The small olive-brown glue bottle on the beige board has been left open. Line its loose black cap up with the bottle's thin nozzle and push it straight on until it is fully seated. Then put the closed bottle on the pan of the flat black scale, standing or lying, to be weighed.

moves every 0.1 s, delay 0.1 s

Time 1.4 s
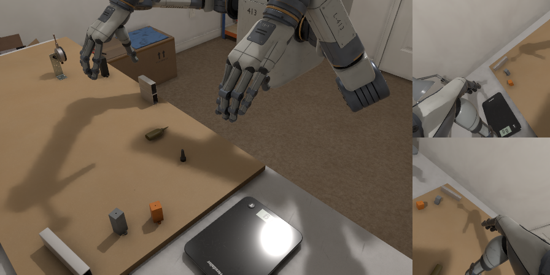C539 R441598439500600500427500431096t515488623i521606624m504606625r487607622l472604602e446579517 L515584382500600499573501569096t515512623i521394624m504394625r487393622l472396602e575588397

hold
Rm500498500
Ri498500500m500481499r500489501l500498501
Ri496500500m500456485r500458494l502476507
Ri495500500m502445462r502437467l506446496
Rm502460457r503450448l507439468
Ri498500500m502483470r502478457l505462455
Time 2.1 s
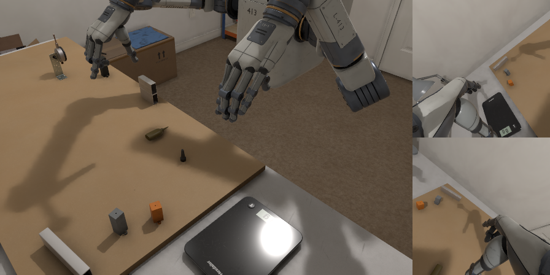C539 R441598439500600500427500431073t515488623i516605624m505547591r489543590l477549597e446579517 L515584382500600499573501569096t515512623i521394624m504394625r487393622l472396602e575588397

Rm501496487l501489465
Rm500499494l500500486
Rt500501500i500499500m500500495r500501495l500502494 Lt500499500i500501500m500501500r500501500l500501500
Rt500512501i500489501 L498502502500501501500t500489501i500512501m500512500r500512500l500509505
Rt500514501i500487501 L496504505499503503500t500488501i500514501r500512500l500508504e509504500
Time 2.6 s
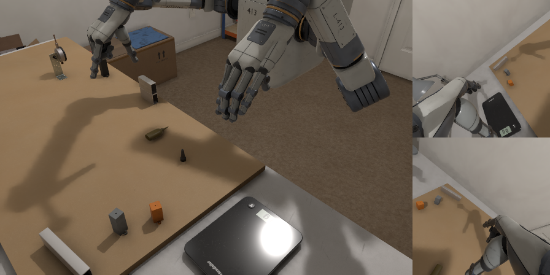C539 R441598439500600500427500431066t515491624i515601625m506544574r490540567l478539560e446579517 L514584382499600499573501568095t515509624i521399625m504397625r487397622l472398604e575588397

Rt500515501i500485501 L494507509498506506500t500486501i500513500m500512500r500512500e514507501
Rt500513500i500486500 L491510513498509508500t500487500i500512500m500512500r500512500l501511503e520509502
Rt500513500i500487500 L488513516498512509500t500488500i500512500m500512500r500512500l500513502e525508503
Rt500513500i500488500 L487515518498514510500t500488500i500511500m500512500r500512500l500512501e524511504
Rt500511500i500488500 L486515519497514510500t500496500i500505500m500505500r500505500
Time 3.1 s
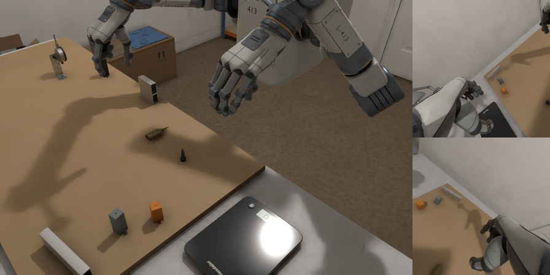C539 R441599439500600500427500432032t515514624i515578625m506544574r490541566l478539560e446578517 L508590389484599496583515553054t515488624i521420625m504418625r488417622l473419610e585593398

Rt500509500i500489500 L485515519497515509500t500497500i500504500m500505500r500505500l500501499
Rt500509500i500495500 L485515519497516508500t500497500i500502500m500504500r500504500l500500499
Rt500502500i500496500 L485514519496516508500t500501500i500501500m500501500r500503500
Rt500503500i499498500 L484515520496517507500t500491499i500505499m500502499
Rt500503499i500495499 L484515520495516506500t500499500i500501500m500501500
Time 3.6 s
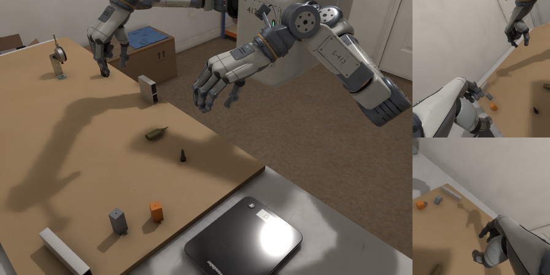C539 R441598439500600500427500431017t515524625i515568625m506543574r490541566l478539560e446578517 L499598400469595497592531525045t515484624i521425625m504423625r488423622l473421609e590601401

Rt501514497i501487497m500500498r500500498l501500498 L482516521495516505500t500491499i500504500m500503500
Rt500504499i500495499m500501500r500499500l501500499 L481516523495517504500t500502500i500497500m500500501
Rt501509498i501492498m500500498r500500498l500500498 L480517524494517503500i500498500
Rt499494502i499508502m500500502r500500501l500500501 L479518525494517502500m500499500
L477520528494517501500
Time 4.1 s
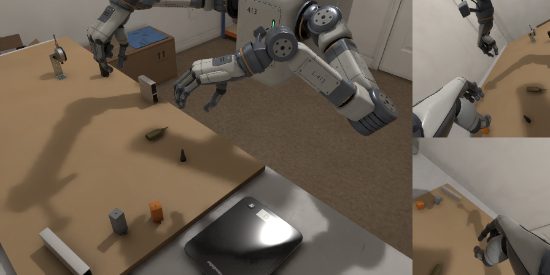C539 R441598439500600500427500432003t516533623i516559624m506544573r490540565l479539558e446578517 L489607413462592498592538491043t515482624i521424625m504424626r488423622l473421609e584609402

L475520529493516499500
L473521530493516497500
Rt500499500 L472522531494516495500
L472523531494515494500
L473524531495514492500
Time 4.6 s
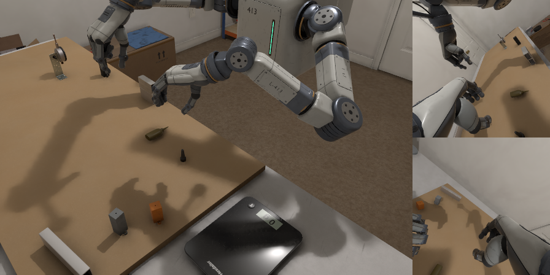C539 R441598439500600501427500432014t515527625i515567626m506544575r490540566l479539560e446578517 L474619429468595497587529460043t515482624i521424625m504424625r488423622l473421609e565613404

L474524529496514490500
L475525527496514489500
L477526524497514489500
L480526521499513489500
L483527517500513490500
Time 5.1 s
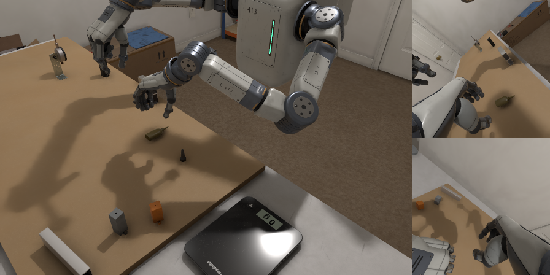C539 R441598439500600500427500432014t515527625i515567626m506544575r490540566l479539560e446578517 L462633443487599498577508437043t515482624i521424625m504424625r488423622l473421609e544612411

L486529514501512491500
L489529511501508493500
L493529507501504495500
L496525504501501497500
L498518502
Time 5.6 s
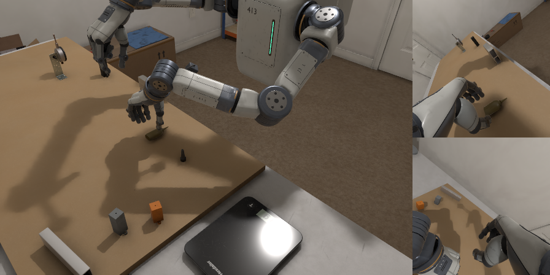C539 R441598439500600500427500431014t515527625i515567626m506544575r490540566l479539560e446578517 L457648449500600500568500427043t515482624i521424625m504424625r488423622l473421609e535614418

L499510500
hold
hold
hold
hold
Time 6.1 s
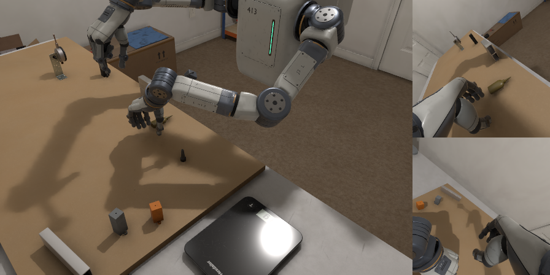C539 R441598439500600500427500431014t515527625i515567626m506544575r490540566l479539560e446578517 L457651449500600500568500427043t515482624i521424625m504424625r488423622l473421609e535615419

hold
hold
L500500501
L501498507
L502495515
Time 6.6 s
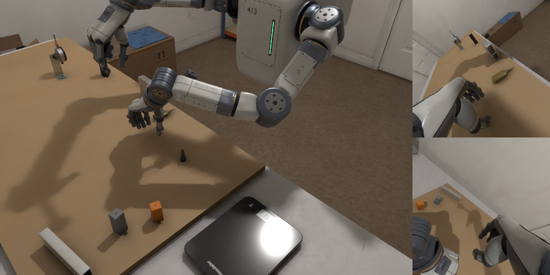C539 R441598439500600500427500431014t515527625i515567626m506544575r490540566l479539560e446578517 L457651450500600500569500427043t515482624i521424625m504424625r488423622l473421609e535615419

L503493523
L504494530500501500500
L505496534499502500500
L505498534500503499500
L504502529500503499500
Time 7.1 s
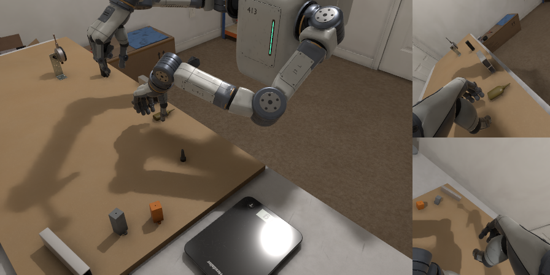C539 R441598439500600500427500431014t515527625i515567626m506544575r490540566l479539560e446578517 L459648466500600500567500425043t515482624i521424625m504424625r488423622l473421609e533617422

L503506524500502500500
L502508516
L501507508500501500500
L500504504
hold
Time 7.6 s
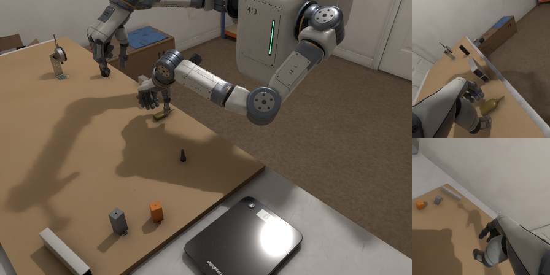C539 R441598439500600500427500431014t515527625i515567626m506544575r490540566l479539560e446578517 L460651474500600500565500424043t515482624i521424625m504424625r488423622l473421609e531619425

hold
hold
L500506500t500497500i500501500m500501500r500503500l500503501
L500511500t501490499i500505500m500503500e502503498
L500512500t500496500i500502500m500501500
L499509499t500489498i500506499m500504499l500501500
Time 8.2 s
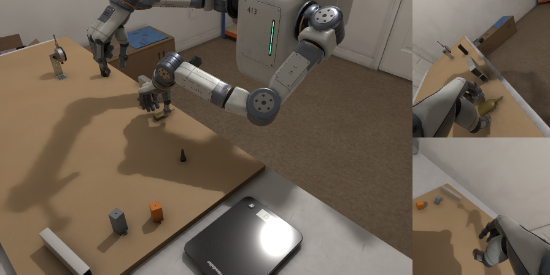C539 R441599439500600500427500432014t515527625i515567626m506544575r490540566l479539560e446579517 L460654474500600500565500424035t516477624i521427625m504425625r488425622l473423610e532620425

L500507500t499504501i500499500m500501500
L500504501
L500502500
hold
hold
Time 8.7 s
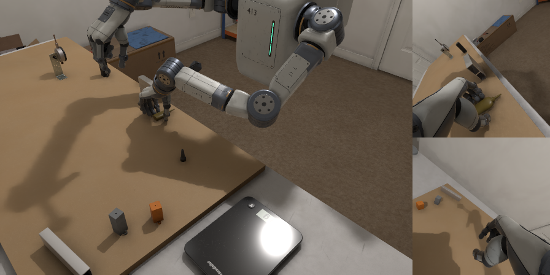C539 R441598439500600500427500431014t515527625i515567626m506544575r490540566l479539560e446579517 L460657474500600500565500424037t515479625i521427625m504427625r488426622l473424609e532621426

Lt500494500i500504500m500505500r500505500l500504500
hold
Lt500494500i500504500m500505500r500505500l500504500
Lt500495500i500504500m500505500r500505500l500504500
Lt500495500i500504500m500505500r500505500l500505500
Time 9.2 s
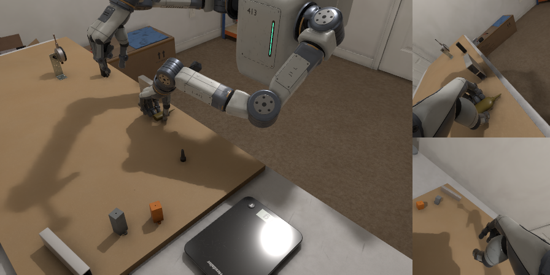C539 R441598439500600500427500431014t515527625i515567626m506544575r490540566l479539560e446579517 L460657474500600500565500424026t515473625i521432625m504433626r488432622l473429609e532621426

Lt500500499i500504500m500501500r500505500l500505500
Lt500496499i500501500m500502499r500505500l500506500
Lt501486496i500505498m500504498
Lt502477493i500508497m500506498r500503499
Lt502476492i500511497m500506498r500504499
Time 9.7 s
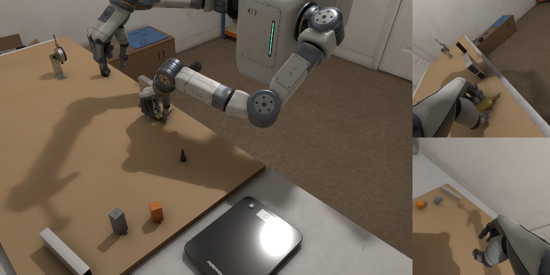C539 R441598439500600500427500431014t515527625i515567626m506544575r490540566l479539560e446579517 L460657474500600500565500424022t516471624i521433625m504434625r487437622l472437609e532621426

hold
L500499500t501479493m500507498
L501492498i499512497
L503483494t500479493
L507476486502498500500
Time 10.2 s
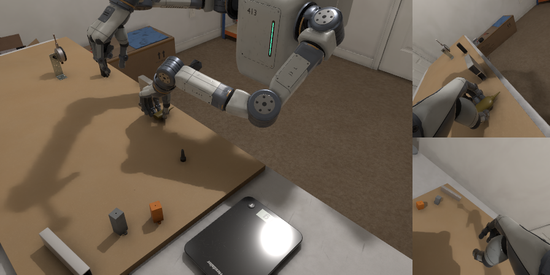C539 R441598439500600500427500431014t515527625i515567626m506544575r490540566l479539560e446579517 L460653473500600500565500424021t516470624i521433625m504435625r487438622l472437609e532619424

L510473477504496499500
L513474469507493497500
L515477465510489495500
L516480462511487495500
L517483461512487495500
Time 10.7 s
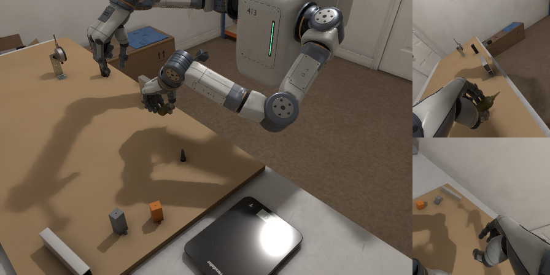C539 R441598439500600500427500431014t515527625i515567626m506544575r490540566l479539560e446579517 L468640456504599514576506436021t516470624i521433625m503435625r487438622l472437609e542617414

R501500499 L518484459512487495500
R504502498 L519485457512487495500
R515508494 L519487456511488495500t499479493
R527515488 L519488456511488495500
R536521484 L520488456511488495500
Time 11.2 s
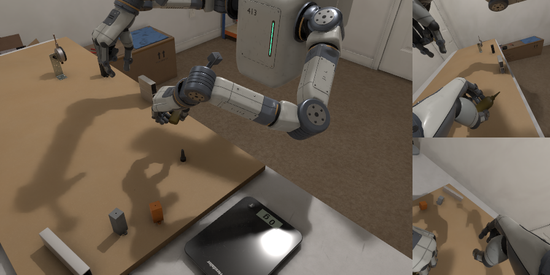C539 R447602436500600500427500432014t515527625i515567626m506544575r490540566l479539560e446580514 L478632434506593537590511458021t516470624i521433625m503435625r487438622l472437609e557616407

R539525482500501500500 L520489456511488495500
R538527483 L519491456511487495500
R537529484500501500500 L519492457512487495500
R534531485 L519493459512487495500
R530532486500501499500 L518494461511488495500
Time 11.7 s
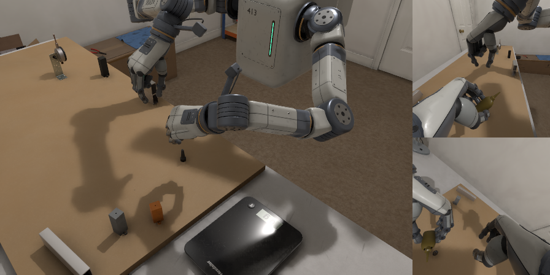C539 R467617428499600500426500433014t515527625i515567626m506544575r490540566l479539560e451585502 L489627411503582558598509483021t515470624i521433625m503434625r487437622l472437609e567613403

R526533488 L516495464511488495500
R522535490500501500500 L515496467511487495500t498479493r501504498
R517534492500501500500e508520490 L513499473511488495500
R513532494e508520492 L511500477510489496500
R508530496 L508500483508491497500
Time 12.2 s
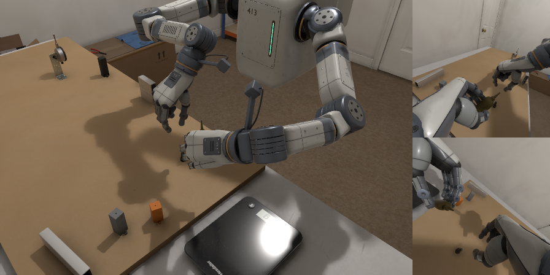C539 R479635423500600500425500434014t515527625i515567626m506544575r490540566l479539560e456595494 L496625395494568573600501507021t515471624i521433625m503434625r487437622l472437609e571610402

R505527498 L506501488506493497500
R503521499 L504502491504495498500
R501515500 L503502494502497499500
R500507500
R500503500500501500500 L500501499
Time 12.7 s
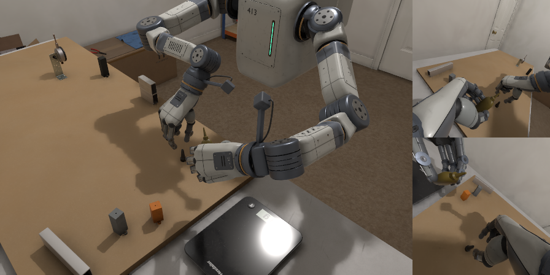C539 R480645422500600500425500433014t515527625i515567626m506544575r490540566l479539560e457599494 L498625391490563577599497515021t515471624i521433625m503434625r487437622l472437609e573610402

L500500500500500500500
R500500500
Rt500502500i500499500 L500500500
R500503501t501506499i501494499m500500499r500500499l500500499
R501508502t500501500i500499500r500500501l500499500
R501513501t500501500i499500500r500500501
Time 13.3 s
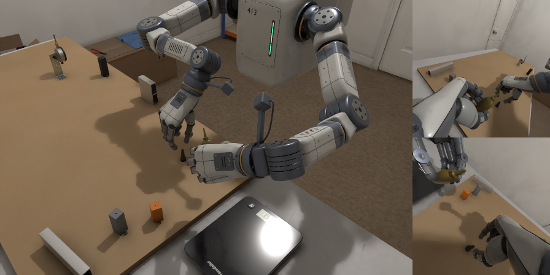C539 R480646422500600500425500434009t515530624i516564625m506544574r490540566l478539559e457600494 L498625391490563577599497515021t515471624i521433625m503434625r487437622l472437609e572610402

R501514500t500499500
R501514500l501500500
R500512500
R500510500r500500499
R500508500
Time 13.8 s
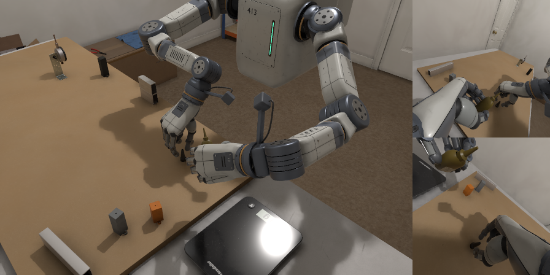C539 R481653423500600500425500434010t515529624i515565625m506544574r490540567l479539560e458603495 L498625391490563577599497515021t515471624i521433625m503434625r487437622l472437609e572610402

R500506500
R500503500
hold
hold
Rt500504500i501495500
R500500500
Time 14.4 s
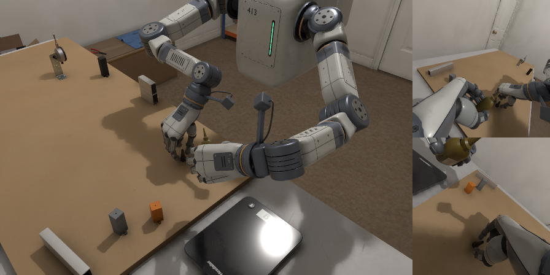C539 R481655423500600500425500434010t515529624i515565625m506544574r490540566l479539559e458604495 L498625391490563577599497515021t515471624i521433625m503434625r487437622l472437609e572610402

Rt500504500i501495500
Rt500504500i500495500
Ri500495500
Rt499503500i500495500
Rt499500500i501498500
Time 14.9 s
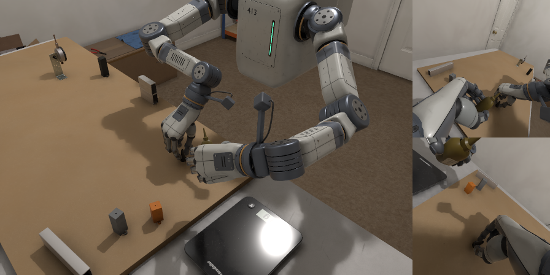C539 R481655423500600500425500434001t515535624i516557626m506544574r490540566l479539559e458604495 L498625391490563577599497515021t515471624i521433625m503434625r487437622l472437609e572610402

Rt500505499i501494498
Rt502510497i502490496m500500497r500500497l500500498
Rt502513495i502488495l501500497
Ri502489496m500500497r500500497
Rt502513496i502488496m500500497r500500497l501501497
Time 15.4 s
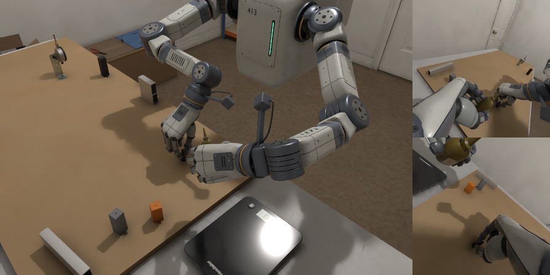C539 R481655423500600500425500434000t515536624i517555625m506544571r490540563l479539557e458604495 L498625391490563577599497515021t515471624i521433625m503434625r487437622l472437609e572610402

Rm500500497r500500497
Rm500500497r500500497l500500498
Rm500500497r500500497l500500498 Lt498480493m501507497
R500499500
R500492500i501487495m500500497r500501498l500501498
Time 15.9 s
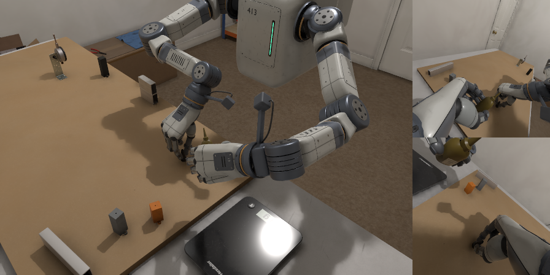C539 R481655423500600500425500434000t515536624i517555626m506544567r490540559l479539553e458604495 L498625391490563577599497515022t514471624i521434625m504435625r487437622l472437609e572610402

R500483500
R502472499499500500500
R504464498497501499500m500501498r500501498l500501499e498487497
R507458497493504497500e497482498 Le502498499
R508454496488506495500e496476499
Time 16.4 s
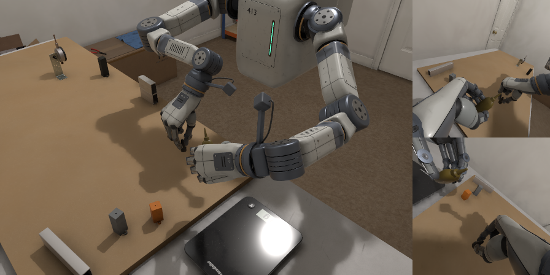C539 R482642422501600496424499435000t515536624i516555626m506545563r490541557l478541552e457597494 L498626391490563577599497515022t514471624i521434625m504435625r487437622l472437609e573610402

R509453495486507495500r499502499l500501499e495472501
R510456494486507495500e498474499
R511459493486507495500e500477497
R512463492486507494500e503479496
R512467491485508494500e504484495
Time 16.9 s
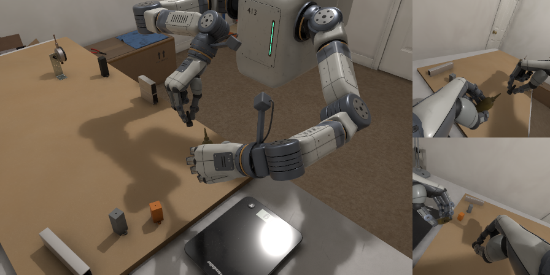C539 R487618418508595470415491447000t515536624i516555626m506545563r490543556l478542550e456584493 L498626391490563577599497515022t514471624i521434625m504435625r487437622l472437609e573610402

R512473490485508495500e504486495
R510481489486507495500e505486495 Lt500479494m500506498
R508488490488506495500e505492495
R506495490490505496500
R505499491491504497500
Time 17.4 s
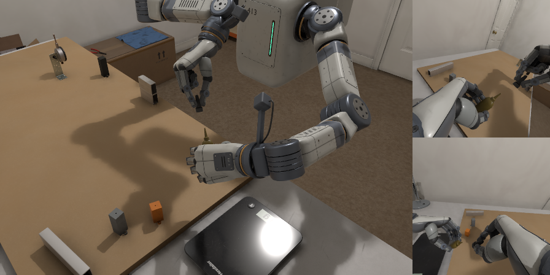C539 R493606411512583446408488462000t515536624i516555626m506545563r490543556l478542550e459579490 L498626391490563577599497515022t514471624i521434625m504435625r487437622l472437609e573610402

R504504492494503498500
R502506493497502499500
R501505495
hold
hold
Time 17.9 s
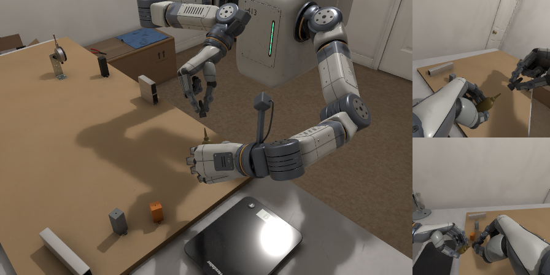C539 R495607407512579439407488466000t515536624i516555626m506545563r490543556l478542550e460581488 L498625391490563577599497515022t514471625i521434625m504435625r487437622l472437609e573610402

hold
R500502498498500500500
R500505496497500500500
R500508494497500499500
R501510492497501499500
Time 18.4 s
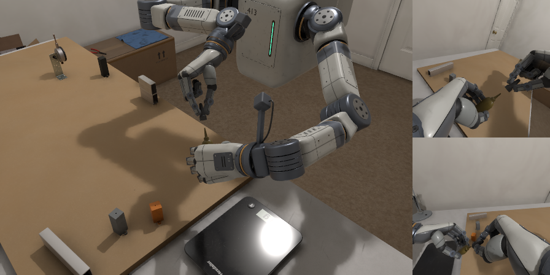C539 R495609406512577437407487467000t515536624i516555626m506545563r490543556l478542550e460583488 L498625391490563577599497515022t514471625i521434625m504435625r487437622l472437609e573610402

R501511492498501500500 Lt501479493
R502509493
R502508493
R501508493
R501508494
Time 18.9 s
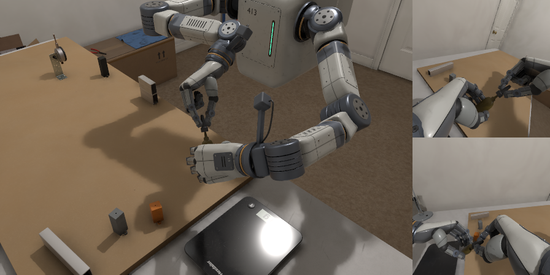C539 R495614402511575435406487468000t515536624i516555626m506545563r490543556l478542550e462585485 L498625391490563577599497515022t514471624i521434625m504435625r487437622l472437609e573610402

R502506495
R502505495
R501505496
R500506497
R501506496
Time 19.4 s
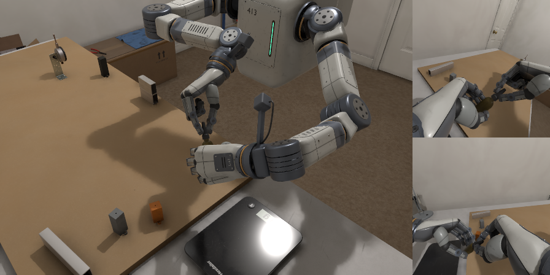C539 R496617399511575435406486468000t515536624i516555626m506545563r490543556l478542550e464587484 L498626390490563577599497515022t514471624i521434625m504435625r487437622l472437609e573610402

R501506496 L499498502
R501507496
R501507496
R501507496
L499496503501501501500
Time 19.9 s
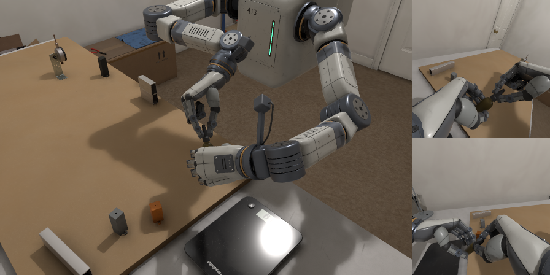C539 R496618398511575435406486468000t515536624i516555625m506545563r490543556l478542550e464587484 L498627390490563577599496516022t513471624i520434625m504434625r487436622l472437609e573610402

Lt503479494r501506498
hold
hold
R500500502
R499496505 Lt504479493
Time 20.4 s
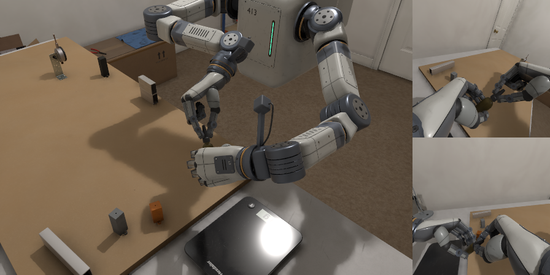C539 R496618399511575435406486468000t515536624i516555626m506545563r490543556l478542550e464587484 L498626390490563577599496516022t513471625i520434625m504434625r487437622l472437609e573610402

R498495505
R499495504
Rt503513496
R500498501
hold
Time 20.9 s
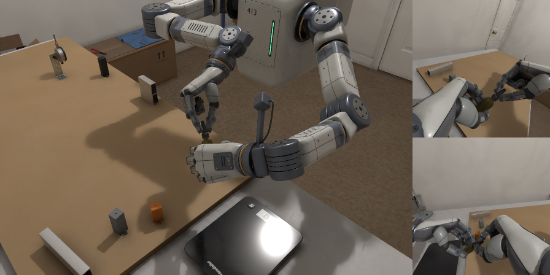C539 R496616400511575435406487468000t516536624i516555626m506545563r490543556l478542550e463586485 L498625391490562578599497515022t516471625i521434625m504435625r487438621l472437609e573610402

hold
Rt501506498i501494498
Rt500499500i500499500
Rt500498500i500502500
Rt500496500i499504500
Rt500495500i499506499m500500502r500499502l500499501 Lt500479493i499511496
Rt500497500m500500504r501497503l501498505
Rm500498505r500499505l500499504
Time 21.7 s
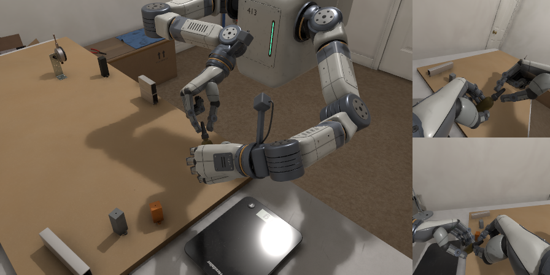C539 R496616401511575435406486468007t515531624i515561625m506545564r490542557l478541551e463586485 L498626391490562577599497515022t516471625i520434625m504435625r487438621l472437609e573610402

Ri500501500m500499507r500499503l501498506
R499498502t500488500i500512500m500499506r500501505 L501501496
R499494506m500500505r500499505l501499504 L504504489
R498488510r500499504 L507507482497499500500
R497482514m500500502r500500502 L509507477492499499500
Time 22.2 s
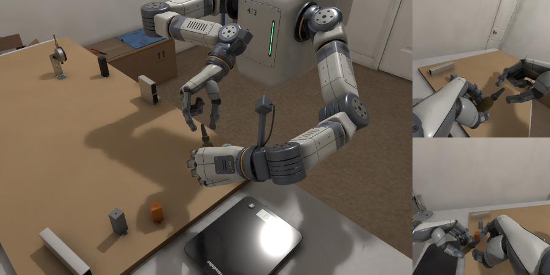C539 R496614402511575435406486468022t515521624i515573625m507543573r490541564l479539559e462584486 L499627388490563577599497515022t516471625i520434625m504435625r487438621l472437609e571608401

R496480516r500500501 L511507475487499498500
R496480515e492482511 L511506475484498497500
R497482514e493480511 L511505475483498497500t499479493
R497483513e494485510 L511505474482498498500
R498488510 L511507475483498498500
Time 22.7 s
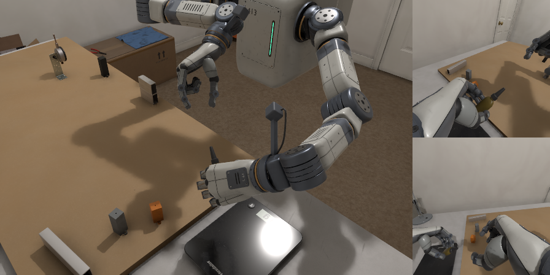C539 R494603410511575435406487468025t515519624i515575625m507543574r490540566l479539559e458576492 L505631373491581558598498519022t515471625i520434625m504435625r487438621l472437609e573604400

L511508476483498497500
L511509476483498497500
L511511477482498498500
R500500500 L510513479482498498500
L509515481483498497500
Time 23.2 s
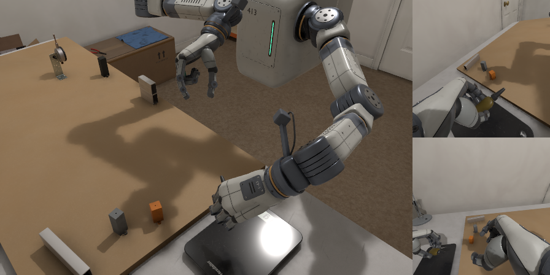C539 R493601412511575435406487468025t515519624i515575625m507543574r490540566l479539559e457576492 L511637359493596528597500523022t515471625i520434625m504435625r487438621l472437609e579603400

L508518484484498497500
L507520486484498498500t498479493
L505523488487498499500
L504525491493499499500
L503523495
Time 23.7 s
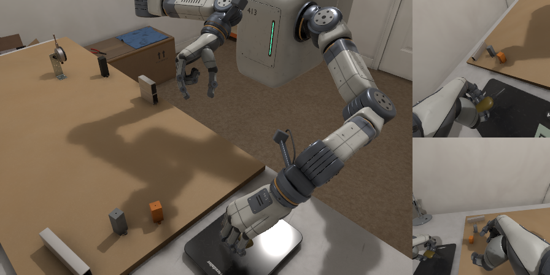C539 R493601412511575435406487468025t515519624i515575625m507543574r490540566l479539559e457575492 L515647350497600501597503525022t515471625i520434625m504435625r487438621l472437609e585608402

L501518498499500500500
L500510499
hold
L500501500
L500500500
